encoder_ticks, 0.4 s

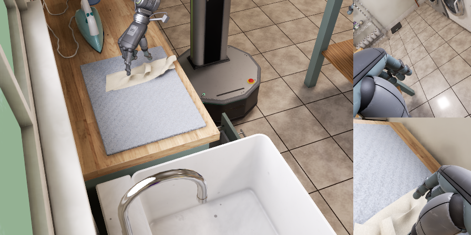R joints 7 44 100 12 -86 69, 565 -613 925, 8 4 -100, 48 -88 0, 70, tips 18 -6 148, 18 112 150, 7 52 89, -12 48 78, -26 47 71. L joints 32 13 97 9 -91 10, 729 265 1006, 0 0 -100, -100 0 0, 114, tips 18 13 147, 25 -124 148, 5 -124 149, -15 -125 145, -33 -123 122. Torso joints 869. Camera 1721 -848 1879, -64 21 -73, 34 94 -3
2130,2543,3190,2180,1066,2837,70,18,-6,148,18,112,150,7,52,89,-12,48,78,-26,47,71,2416,2195,3146,2155,1017,2164,114,18,13,147,25,-124,148,5,-124,149,-15,-125,145,-33,-123,122,869

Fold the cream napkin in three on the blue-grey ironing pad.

2181,2485,3173,2093,983,2920,62,18,-11,148,18,94,149,7,52,89,-12,48,78,-25,47,71,2416,2195,3147,2155,1017,2164,114,18,13,147,25,-124,148,5,-124,149,-15,-125,145,-33,-123,122,869
